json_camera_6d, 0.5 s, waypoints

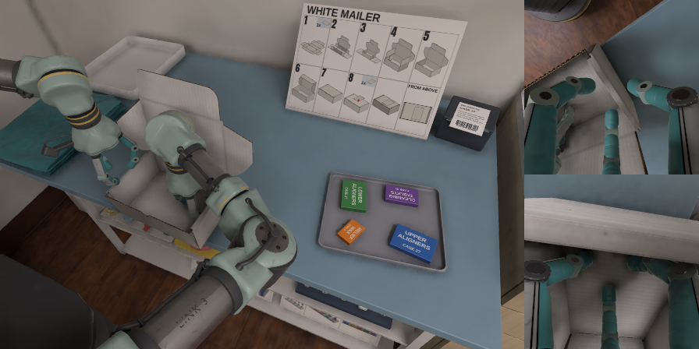R -157 73 790, 6 64 77, -75 54 -39, 46, tips 0 -33 145, 24 16 144, -28 12 144. L -336 -12 755, 6 64 77, -89 -31 33, 43, tips 0 29 146, 26 -15 147, -26 -15 146. Base. Camera 1511, -6 -65 -76
{"right": {"position": [-0.157, 0.073, 0.790], "rotation": [0.660, 0.554, -0.508, -0.749, 0.537, -0.387], "gripper": 0.046, "thumb": [0.000, -0.033, 0.145], "index": [0.024, 0.016, 0.144], "middle": [-0.028, 0.012, 0.144]}, "left": {"position": [-0.336, -0.012, 0.755], "rotation": [-0.442, 0.705, -0.554, -0.895, -0.305, 0.326], "gripper": 0.043, "thumb": [0.000, 0.029, 0.146], "index": [0.026, -0.015, 0.147], "middle": [-0.026, -0.015, 0.146]}, "base": [0.000, 0.000, 0.000]}

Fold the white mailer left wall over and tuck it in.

{"right": {"position": [-0.156, 0.086, 0.799], "rotation": [0.661, 0.544, -0.517, -0.748, 0.529, -0.400], "gripper": 0.054, "thumb": [0.000, -0.035, 0.146], "index": [0.030, 0.017, 0.146], "middle": [-0.030, 0.017, 0.146]}, "left": {"position": [-0.342, 0.005, 0.773], "rotation": [-0.449, 0.684, -0.575, -0.892, -0.309, 0.330], "gripper": 0.043, "thumb": [0.000, 0.029, 0.146], "index": [0.026, -0.015, 0.147], "middle": [-0.026, -0.015, 0.146]}, "base": [0.000, 0.000, 0.000]}
